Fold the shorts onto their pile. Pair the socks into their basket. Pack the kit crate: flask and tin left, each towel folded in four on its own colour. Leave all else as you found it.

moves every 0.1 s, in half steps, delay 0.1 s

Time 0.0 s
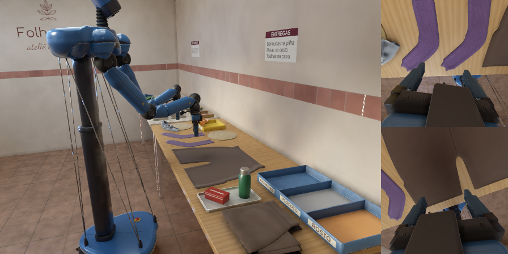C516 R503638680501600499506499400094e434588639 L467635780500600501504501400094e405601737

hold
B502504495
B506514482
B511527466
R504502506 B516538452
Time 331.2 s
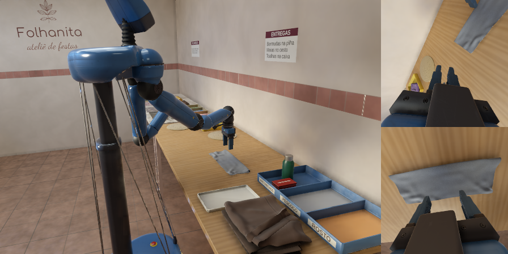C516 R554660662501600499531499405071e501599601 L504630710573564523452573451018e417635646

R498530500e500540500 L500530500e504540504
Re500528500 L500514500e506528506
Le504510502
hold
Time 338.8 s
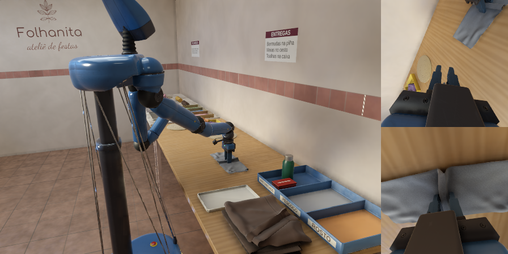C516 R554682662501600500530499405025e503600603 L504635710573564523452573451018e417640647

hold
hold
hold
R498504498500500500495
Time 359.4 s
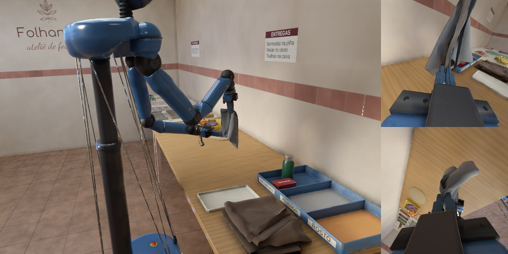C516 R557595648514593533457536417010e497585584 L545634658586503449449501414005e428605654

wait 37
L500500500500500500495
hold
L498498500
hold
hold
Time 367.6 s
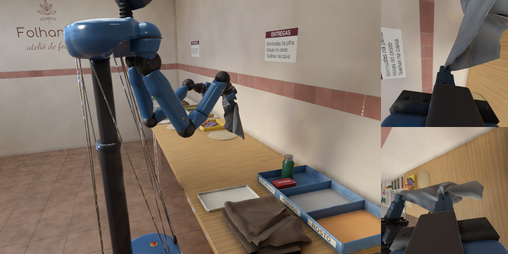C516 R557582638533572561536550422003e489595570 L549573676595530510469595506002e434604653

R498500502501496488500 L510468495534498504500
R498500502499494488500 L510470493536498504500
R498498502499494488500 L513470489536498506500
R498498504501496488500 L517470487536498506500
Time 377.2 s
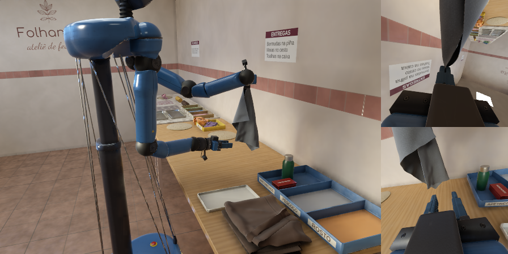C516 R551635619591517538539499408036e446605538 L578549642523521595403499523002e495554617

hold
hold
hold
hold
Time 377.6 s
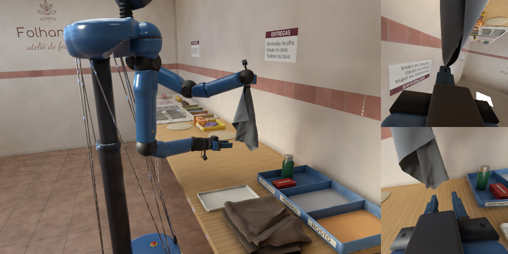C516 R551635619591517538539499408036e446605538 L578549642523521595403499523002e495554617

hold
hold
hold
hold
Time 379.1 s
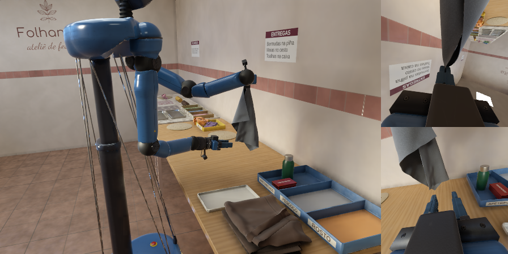C516 R552635622592516535536500407039e448605541 L578549642523521595403499523002e495554616

R510498531500510498500
R508496533500510498500
R508494533500512500500
R510496533500512500500
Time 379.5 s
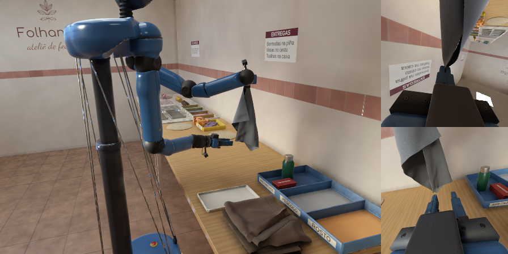C516 R554635628595515528528499404033e454605547 L578549642523521595403499523002e495554617

R510496531500512498500
R508496527500510498500
R504498524500508500497
R505498520500508500500
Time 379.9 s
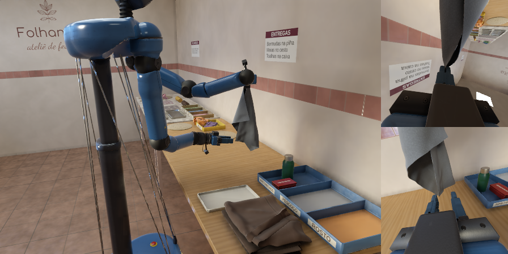C516 R556634635597514519520499402033e459605556 L578549642523521595403499523002e495554616

R503498516500506500500
R501498510
hold
hold
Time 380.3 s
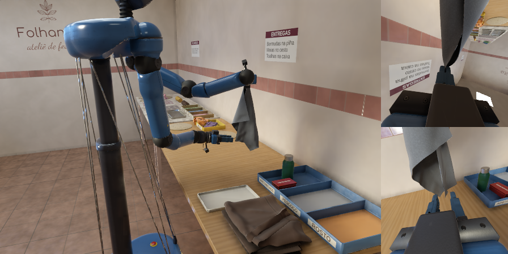C516 R557634639598514515515499401030e461604561 L578549642523521595403499523002e495554617

hold
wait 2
R504500502
R510502503
R514500503
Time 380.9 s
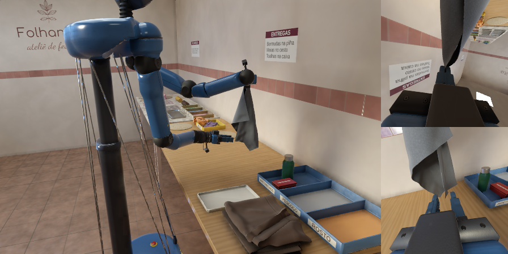C516 R558634639598514515516499401030e462604562 L578549642523521595403499523002e495554617

R516500503
R516502505
R518504507500500500503
R520504507
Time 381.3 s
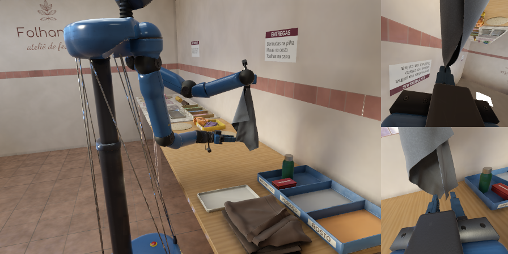C516 R561634640598514515516499401030e463603564 L578549642523521595403499523002e495554617

R518504505
R516502505
R514502503500500500495
R510502503
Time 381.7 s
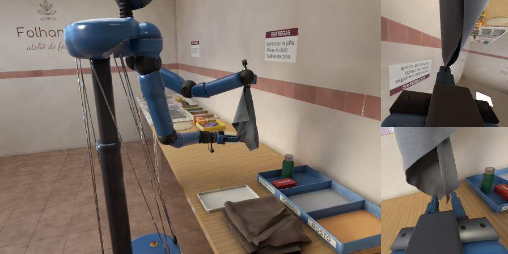C516 R565635641598514515515499401033e466602567 L578549642523521595403499523002e495554617

R508500503
R504498500500500500505
R500500498500500500514
hold
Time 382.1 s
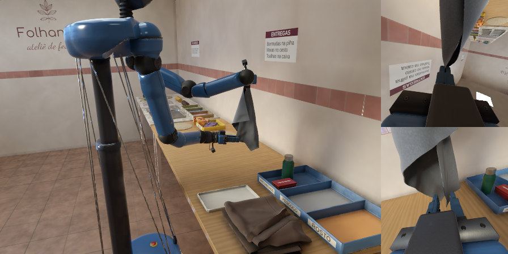C516 R567635641598514515515499401028e467602568 L578549642523521595403499523002e495554617

R500500500500500500495
hold
hold
hold
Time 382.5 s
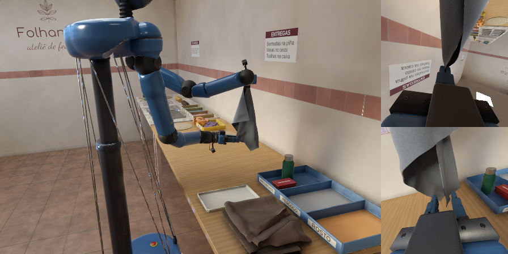C516 R567635641598514515515499401027e467602568 L578549642523521595403499523002e495554617

R498498500500500500494
hold
hold
R500500500500500500494
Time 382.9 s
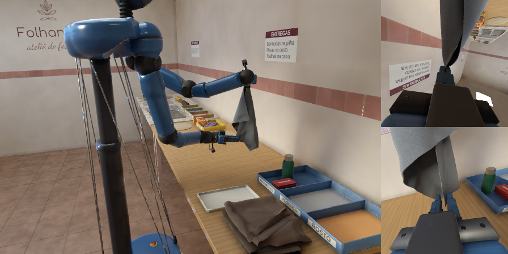C516 R567635641598514515515499401017e467602568 L578549642523521595403499523002e495554617

hold
hold
R500500500500500500496
hold
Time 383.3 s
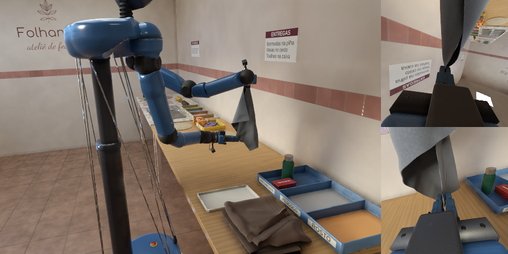C516 R567635641598514515515499401004e467602568 L578549642523521595403499523002e495554617

R500498500500500500504
hold
hold
R498500500500500500495
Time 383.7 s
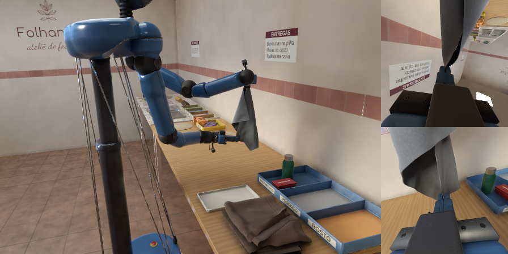C516 R567635641598514515515499401004e467602568 L578549642523521595403499523002e495554617

hold
hold
hold
hold
hold
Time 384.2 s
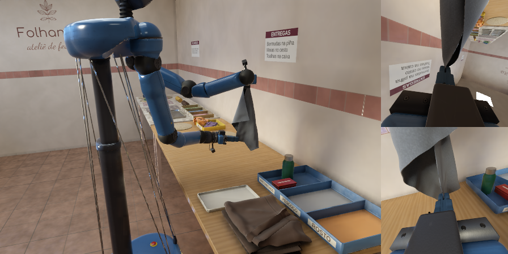C516 R567635641598514515515499401002e467602568 L578549642523521595403499523002e495554617

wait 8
B500500502
B500500509
B500500519
B500500530
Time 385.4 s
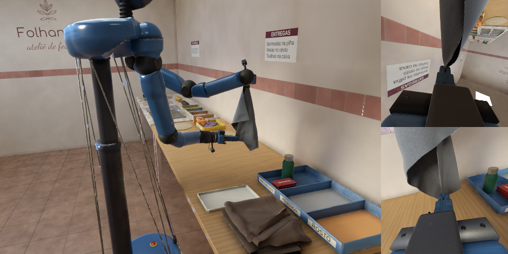C516 R566635644598514517518499402002e467602568 L577549644521520596402499521002e494554617

B500500539
B500500547
B500500555
B500500562
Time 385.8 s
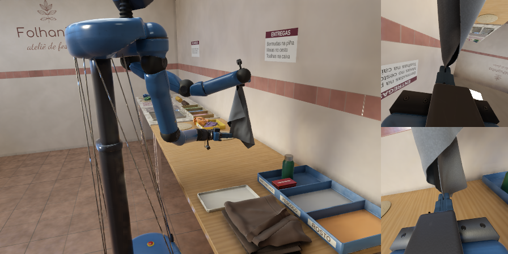C516 R558635663595514530530499405002e470602574 L569549665508521598400499508002e491554626

B500500568
B500499573
B500499576
B500500578
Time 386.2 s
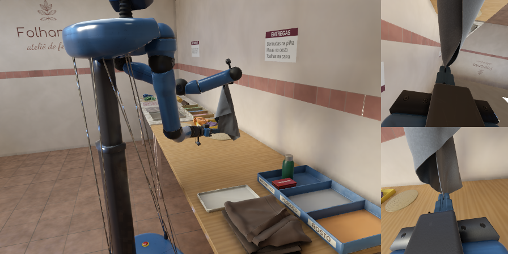C516 R539635691586514549550499413002e472602586 L550549696487521597401499487002e482554640

B500501579
B500500578
B500500576
B500500572
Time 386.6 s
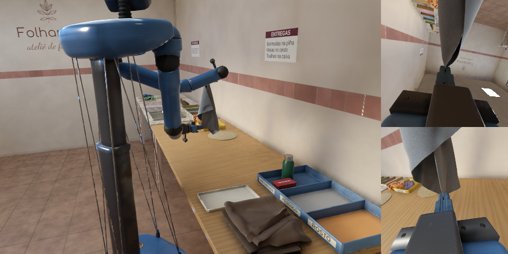C516 R511635718572514568569499428002e472602599 L521549725464521591407499464002e468554655

B500500567
B500500562
B500500555
B500500546
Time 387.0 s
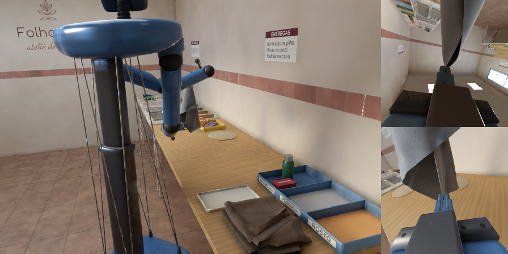C516 R484635734557514581582499443002e469602610 L492549743447521582416499446002e454554664

B500500537
B500500529
B500500519
B500500508
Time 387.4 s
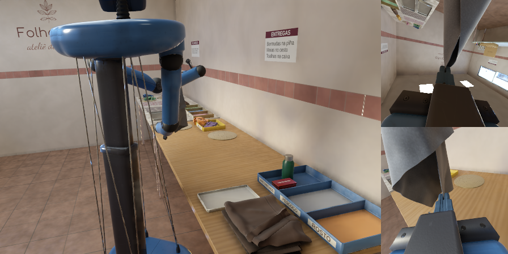C516 R468635740548514587588499452002e467602616 L475549750438521576422499437002e445554668

hold
hold
hold
hold
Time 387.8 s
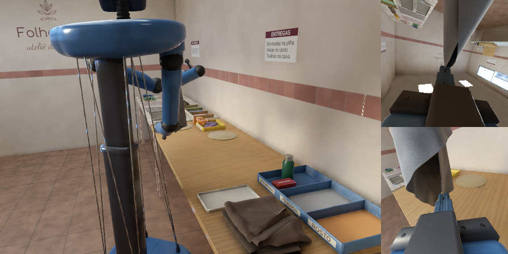C516 R468635741547514587588499453002e466602617 L474549750438520575423499436002e444554668

hold
R506498500498498498500 L496498500
R512496501496494496500 L494494500500500498500
R520494499496490494500 L490494499502500496500
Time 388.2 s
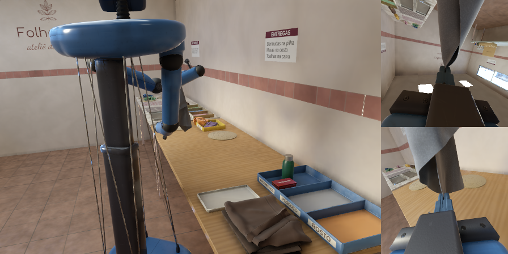C516 R469635741546514588589497454002e467602617 L474548750438521575423500436002e444554668

R526494500497488492500 L488494499502502496500
R530494500495486490500 L488494499502502496500
R530490500493484490500 L486494499504502496500
R534488500491482487500 L484496499504502494500
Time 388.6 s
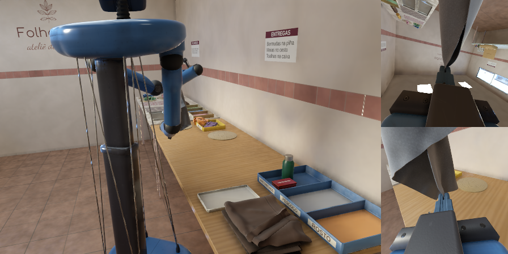C516 R475634741537515592593489464002e471604611 L471547750440521577422504438002e441559668

R538486500493482488500 L484494497504502492500
R538484500493482488500 L484494497504502492500
R534484502491482487500 L484494497504502492500
R530484504493482488500 L484496497504502492500
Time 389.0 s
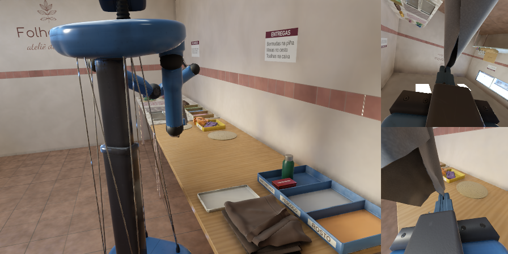C516 R482631741527518595595479477002e473604607 L468546750442522579421510439002e439562667

R526486506495484488500 L486498499504504492500
R524488506493486490500 L486498499502504494500
R524486504493488492500 L486498497502502494500
R522488501495488492500 L488498497504502494500
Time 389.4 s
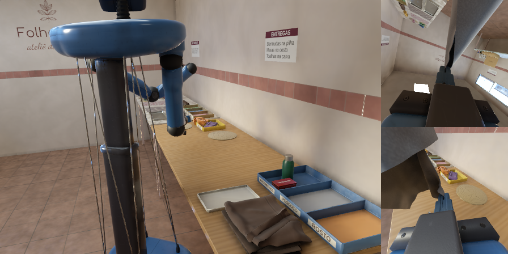C516 R488628742517521596595471489002e475604606 L465546750446523581420515442002e436567666

R522488499495488490500 L488498497504502492500
R526484502495486486500 L484498493505500490500
R530480502493484484500 L483500491503500488500
R532478502493484482500 L481502487503498484500
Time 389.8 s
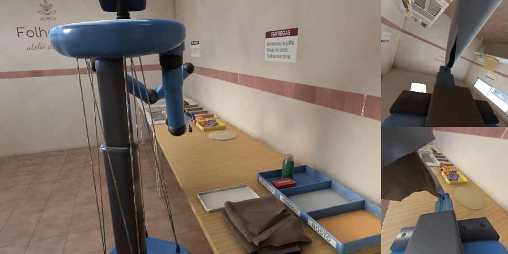C516 R494625743510524597593462500002e477604606 L462546748448524582421522443002e434570665

R532474502493482480500 L481502485505498480500
R534474502493482480500 L483504483507498480500
R536474502493482480500 L483504479507498478500
R534472502493482480500 L483504477506498476500
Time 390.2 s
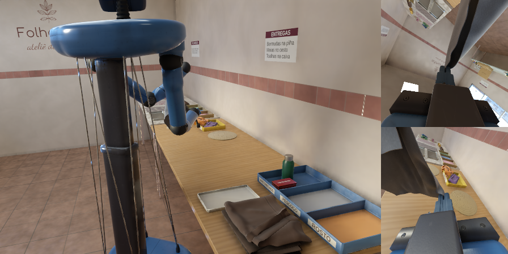C516 R501620743501528596585449514002e479604609 L458547745451528583426536444002e431574663

R532472504491482479500 L482502475506500476500
R532472506491482477500 L482502475508500476500
R532472504491482477500 L484502475508498474500
R528472502493482480500 L485504477506498474500
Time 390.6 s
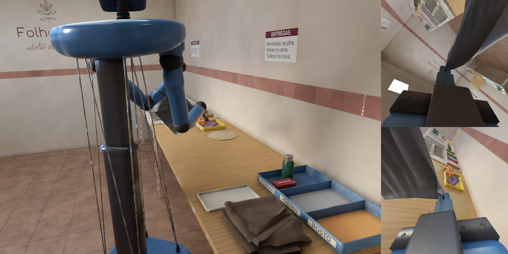C516 R508614744493534594573437529002e483602614 L454548740457533584434552446002e428579660

R526468502493484482500 L487504477506498476500
R522466501491484479500 L487506477508498476500
R518464501493484480500 L485508479508498476500
R516464499495484480500 L483510479504496476500
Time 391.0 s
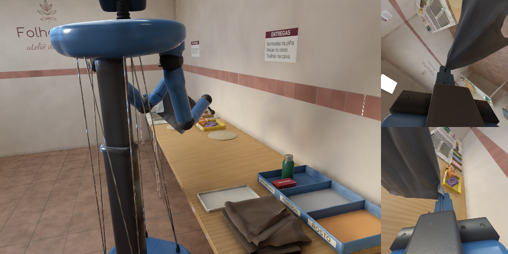C516 R514606744486542590556428542002e489600622 L451550734463536586447568449002e424584657

R512462497497482480500 L485512479502492476500
R514458497499482478500 L485516479502490476500
R516456499501484478500 L483518477502492476500
R514454499499482478500 L484520475502492476500
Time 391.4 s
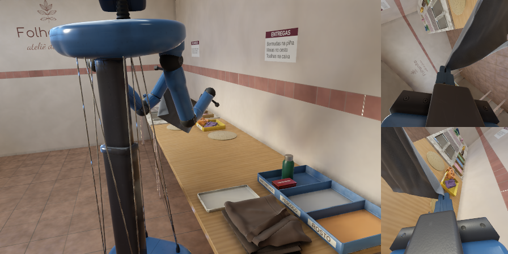C516 R517598744482545588540422548002e492598625 L448553730465541584462576447002e422586655

R510454499500482476500 L484522475500490474500
R510452497500482476500 L483524477500490474500
R512450495499482478500 L485526477502492474500
R512450495499484478500 L485528477502492474500
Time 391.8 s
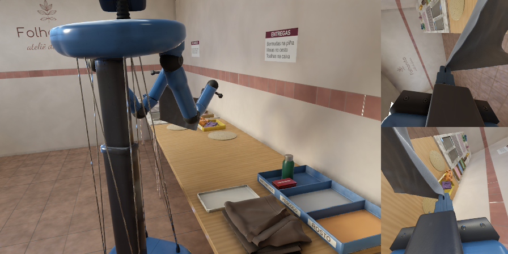C516 R520588743479548585518417552002e496594631 L444558725469547582481582446002e418589652

R512452495499484478500 L485528479500490476500
R510454495499484480500 L487526479499492478500
R506456496501486482500 L491524479501492478500
R502460496501488484500 L491522481501492480500
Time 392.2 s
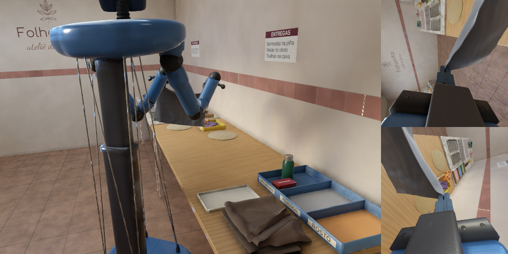C516 R523578742477552582498415553002e501590636 L442564720473552581500584446002e413593649

R500464496499490486500 L489522483499494484500
R500468498499490488500 L491518485501496486500
R500472498501492490500 L495514490501496488500
L498506494
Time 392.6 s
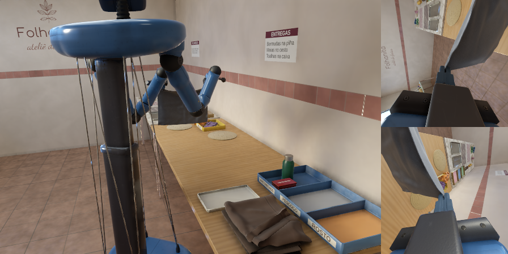C516 R523570741476555580485416553002e504587640 L440569716476555580512584447002e408596646

hold
R500500500
R500498500
L498500500
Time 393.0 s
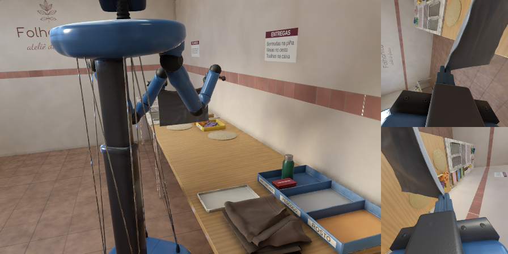C516 R523569741476555580484416552002e504586641 L440569716476555580514583447002e408596646

hold
L498500500500500498500
R498498500
hold
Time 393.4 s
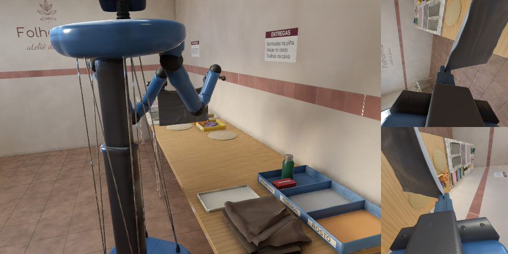C516 R523569741476555580484416552002e504586641 L440569716477555580515583447002e407596646

hold
hold
hold
R498500500
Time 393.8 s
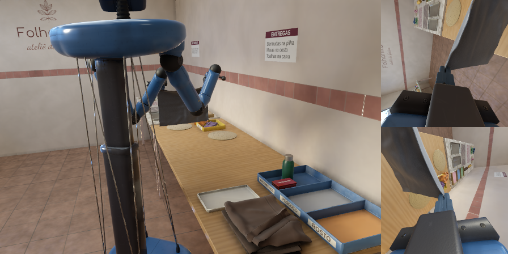C516 R523569741476555580484416552002e504586641 L440569716477555580515583447002e407596646

R498508500e500508500 L500506500e500508500
R500520500e500520500 L500520500e500522500
R500534500e500534500 L500534500e500534498
R500544500e500542498 L500544500e496542498
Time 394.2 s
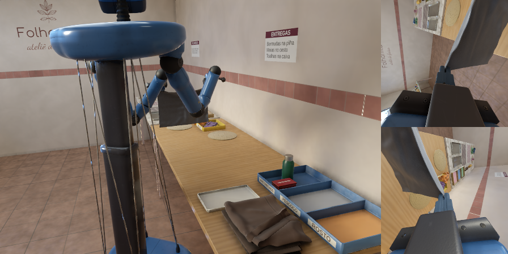C516 R523572741476555580484416552002e504588641 L440573716477555580515583447002e407599646

R500550500e498544496 L500550500e492546496
R500546500e500542498 L500546500e496542498
R500540498e500540500 L500540498e500540500
R500536498e502538502 L500538498e502540500
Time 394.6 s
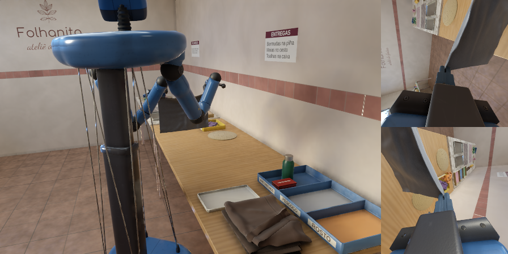C516 R523583741476555580484416552002e504597641 L440583716477555580515583447002e406608645

R500536500e502538502 L500538500e502540500
R500540500e500540500 L500540500e500540500
R498540500e500540500 L500538500e500540500
R498538500e500540500 L500538500e500540500
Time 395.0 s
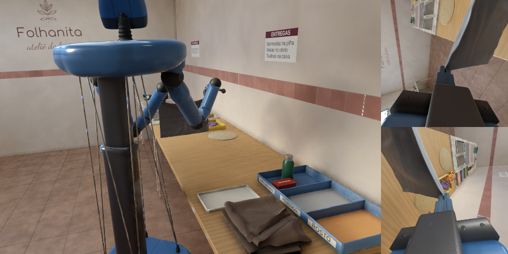C516 R523592741476555580484416552002e504606641 L440592716477555580515583447002e406617645

R500538500e502538502 L498538500e500540500
R500538498e502540500 L498538498e500540500
R500532498e502538502 L500532498e504538502
R500522500e504530506 L500520500e510530505
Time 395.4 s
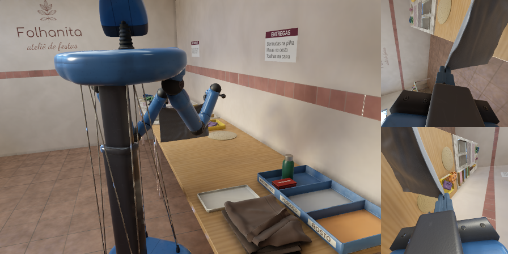C516 R523600741476555580484416552002e504615641 L440601716477555580515583447002e406626645

L500508500
hold
hold
hold
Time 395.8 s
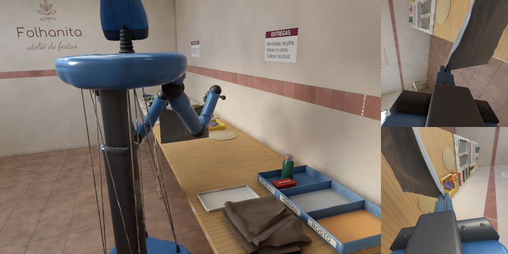C516 R523602741476555580484416552002e504619641 L440603716477555580515583447002e408630646

hold
hold
hold
hold
hold
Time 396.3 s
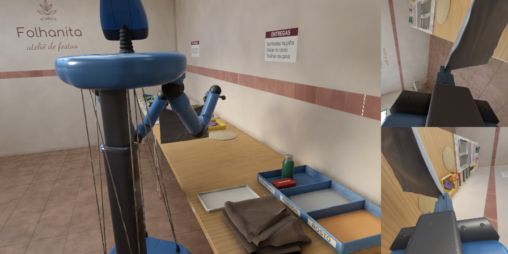C516 R523602741476555580484416552002e504619641 L440603716477555580515583446002e407630646

hold
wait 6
R500510500 L498510500
R500522500498500500500 L496522502
R500532502 L496530504
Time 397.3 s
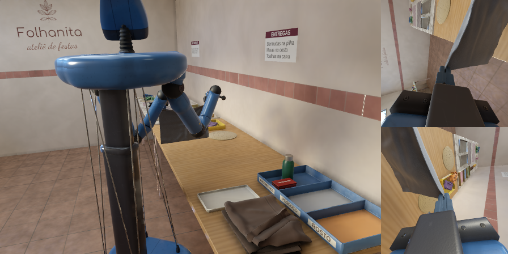C516 R523603741476555580484416552002e504619641 L440604716477555580515583446002e407630645

R500538504498500498500 L496536506498500500500
R498540506498500498500 L496542506
R498540506496500500500 L496542508498502498500
R498538506 L496538508496502498500
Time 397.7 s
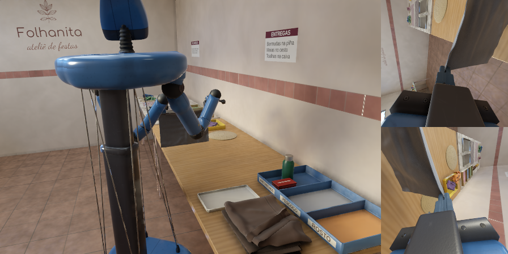C516 R523611742476556579483417554002e502621639 L439612717477556579514583446002e402632643

R498534506498500498500 L496534508
R497530508496502498500 L495528512498500500500
R497526512 L493522514496500500500
R495520516496500500500 L491518517
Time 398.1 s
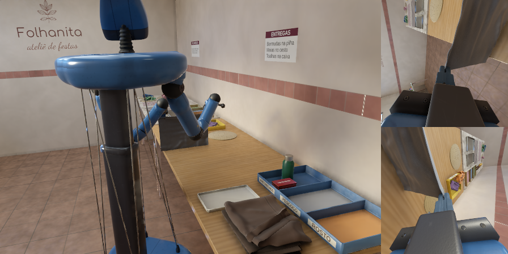C516 R522619744477558578483419556002e501622638 L438619719478558579515582444002e397634642

R495516522 L493518522496500498500
R494514526496500498500 L494516526
R492514526 L494514528496500500500
R492516526498500498500 L494516526496500500500
